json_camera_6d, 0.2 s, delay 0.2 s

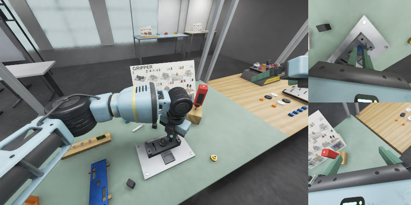R 423 -78 362, 10 8 99, 99 10 -11, 110. L 79 154 466, 0 77 64, 79 40 -47, 17. Base. Head 0 40. Camera 489, 0 -76 -64
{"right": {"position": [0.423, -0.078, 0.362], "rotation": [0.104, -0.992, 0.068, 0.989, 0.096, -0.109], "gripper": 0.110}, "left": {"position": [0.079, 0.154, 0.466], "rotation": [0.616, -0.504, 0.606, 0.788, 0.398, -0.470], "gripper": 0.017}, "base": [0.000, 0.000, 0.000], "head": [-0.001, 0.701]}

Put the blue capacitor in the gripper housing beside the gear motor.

{"right": {"position": [0.423, -0.078, 0.362], "rotation": [0.104, -0.992, 0.068, 0.989, 0.096, -0.109], "gripper": 0.110}, "left": {"position": [0.079, 0.155, 0.467], "rotation": [0.616, -0.504, 0.606, 0.788, 0.398, -0.470], "gripper": 0.000}, "base": [0.000, 0.000, 0.000], "head": [0.001, 0.702]}
